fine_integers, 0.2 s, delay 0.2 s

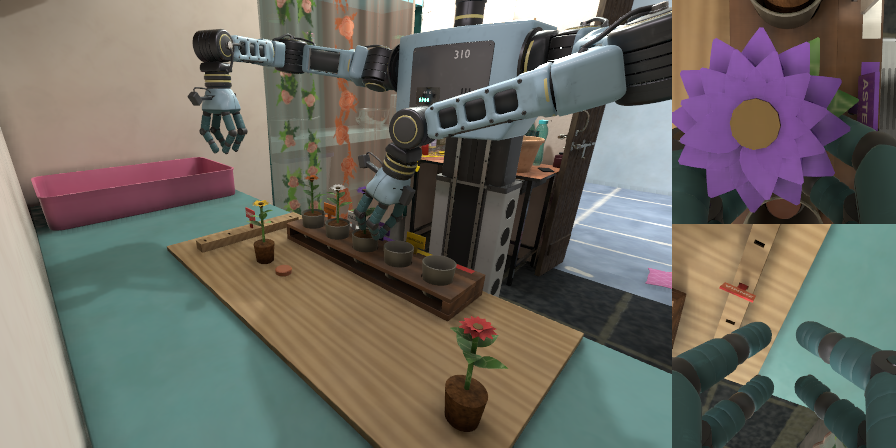R 490 -367 238, 0 0 -100, 42 -91 0, 13, tips 19 -15 131, 19 15 131, -19 14 131, -19 -14 131. L 369 19 104, 2 -36 -93, -100 1 -2, 0, tips 19 7 131, 19 -10 132, -19 -7 131, -19 6 130. Base. Camera 869 454 368, -63 -69 -36, -74 67 0
48951,-36691,23820,-30640,-6788,3,1306,1853,-1453,13120,1857,1473,13126,-1857,1442,13070,-1857,-1441,13098,36950,1871,10436,20174,-20367,4037,36,1861,694,13132,1857,-962,13201,-1857,-678,13053,-1857,555,13016,0,0,0

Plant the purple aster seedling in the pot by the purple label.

48971,-36700,23802,-30647,-6790,14,1356,1853,-1489,13070,1857,1567,13131,-1857,1447,13066,-1857,-1513,13088,36955,1879,10399,20171,-20362,4042,468,1855,1024,13150,1857,-1294,13206,-1857,-1017,13063,-1857,912,13019,-13,-2,1
